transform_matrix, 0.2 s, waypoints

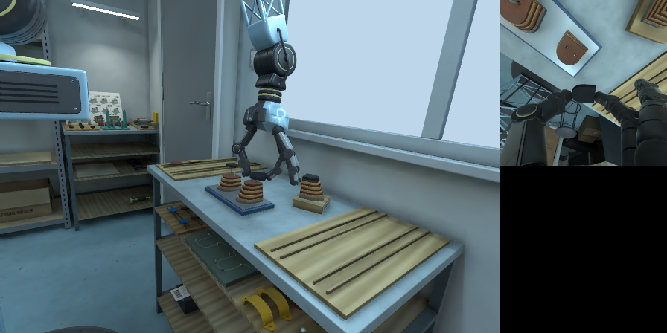R 540 -119 127, -16 -11 -98, 63 -78 -2, 38, tips 0 -33 176, 30 97 176, 0 29 178, -30 95 177. Base. Camera 134 -631 307, 57 78 -25, 81 -58 7
matrix: 0.763 0.626 -0.164 0.540 0.616 -0.780 -0.109 -0.119 -0.196 -0.018 -0.980 0.127; gripper: 0.038; thumb: 0.000 -0.033 0.176; index: 0.030 0.097 0.176; middle: 0.000 0.029 0.178; ring: -0.030 0.095 0.177
base: 0.000 0.000 0.000

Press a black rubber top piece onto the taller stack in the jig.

matrix: 0.656 0.740 -0.148 0.544 0.726 -0.672 -0.146 -0.106 -0.208 -0.012 -0.978 0.126; gripper: 0.024; thumb: 0.000 -0.026 0.174; middle: 0.000 0.017 0.175; ring: -0.030 0.094 0.177
